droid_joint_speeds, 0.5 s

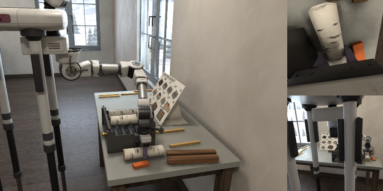R joints -10 89 112 108 99 70 -100, 573 -308 780, 0 0 -100, -1 -100 0, 52. Torso joints 676. Base. Camera 313 -1269 1424, 24 92 -32, 97 -25 2

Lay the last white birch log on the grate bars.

[-0.11, 0.27, -0.32, 0.17, -0.33, 0.21, 0.04, 0.65, 0.000, 0.000, 0.000, 0.000]
